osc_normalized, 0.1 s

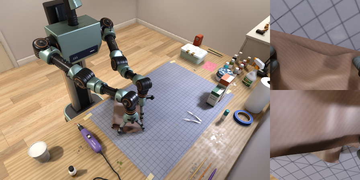R 709 -100 18, 15 -9 -98, 48 88 -1, 126, tips 0 -75 145, 12 74 147, -12 74 146. L 635 46 16, -4 -5 -100, 82 -58 0, 118, tips 0 67 145, 12 -69 146, -12 -66 147. Camera 1114 -515 916, -49 52 -70, 70 71 4

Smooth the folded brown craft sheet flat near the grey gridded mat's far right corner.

[0.003, 0.001, -0.002, 0.000, 0.000, 0.000, -1.00, 0.000, 0.000, 0.000, 0.000, 0.000, 0.000, 0.000, 0.000, 0.000, 0.016, 0.007, 0.063, 0.017, 0.004, -0.039, -0.82, 0.000, 0.000, 0.000, 0.000, 0.000, 0.000, 0.000, 0.000, 0.000]
